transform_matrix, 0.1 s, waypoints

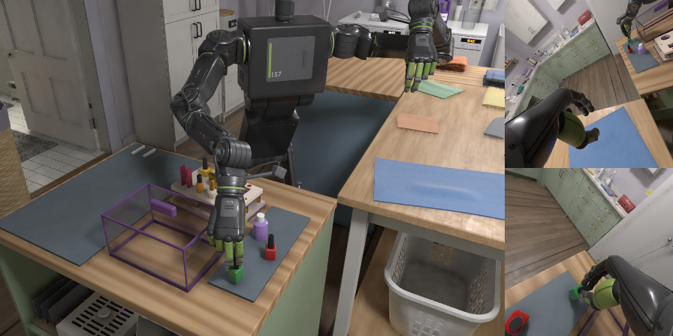R 706 -330 84, 0 0 -100, 94 -33 0, 6, tips 16 35 124, 23 56 125, 6 56 126, -10 43 57, -22 42 52. L 400 250 324, 1 0 -100, -91 42 -1, 32, tips 15 -23 124, 24 -70 125, 7 -70 125, -10 -41 66, -21 -39 60. Base. Camera 1366 -479 698, -83 23 -50, 26 96 1
right matrix: 0.332 0.943 -0.002 0.706 0.943 -0.332 -0.001 -0.330 -0.002 -0.002 -1.000 0.084; gripper: 0.006; thumb: 0.016 0.035 0.124; index: 0.023 0.056 0.125; middle: 0.006 0.056 0.126; ring: -0.010 0.043 0.057; little: -0.022 0.042 0.052
left matrix: -0.422 -0.906 0.007 0.400 -0.906 0.422 -0.002 0.250 -0.001 -0.007 -1.000 0.324; gripper: 0.032; thumb: 0.015 -0.023 0.124; index: 0.024 -0.070 0.125; middle: 0.007 -0.070 0.125; ring: -0.010 -0.041 0.066; little: -0.021 -0.039 0.060
base: 0.000 0.000 0.000

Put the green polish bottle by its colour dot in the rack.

right matrix: 0.323 0.946 0.004 0.706 0.946 -0.323 -0.003 -0.331 -0.002 0.004 -1.000 0.105; gripper: 0.000; thumb: 0.015 0.043 0.122; index: 0.023 0.054 0.124; middle: 0.006 0.052 0.124; ring: -0.010 0.042 0.057; little: -0.022 0.041 0.052
left matrix: -0.417 -0.909 0.002 0.400 -0.909 0.417 -0.006 0.250 0.004 -0.004 -1.000 0.324; index: 0.024 -0.069 0.125
base: 0.001 0.000 0.000
